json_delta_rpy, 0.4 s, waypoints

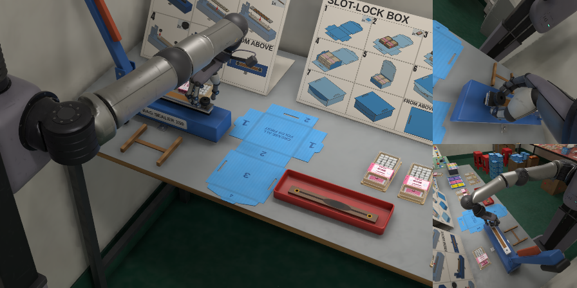R 544 -169 98, 0 1 -100, -88 48 1, 35, tips 13 15 104, 20 63 106, 5 63 105, -8 34 55. Camera -685 -938 1239, 64 39 -67, 49 -87 -3

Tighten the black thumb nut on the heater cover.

{"arm": {"position": {"x": -0.1, "y": -0.2, "z": 0.3}, "rotation": {"roll": -0.3, "pitch": 0.0, "yaw": 0.8}, "grip": 0.40, "thumb": {"thumb_x": 0.1, "thumb_y": 3.5, "thumb_z": 0.0}, "index": {"index_x": 0.0, "index_y": -4.0, "index_z": -0.5}, "middle": {"middle_x": 0.0, "middle_y": -3.0, "middle_z": 0.0}, "ring": {"ring_x": 0.0, "ring_y": 0.0, "ring_z": -0.2}}}
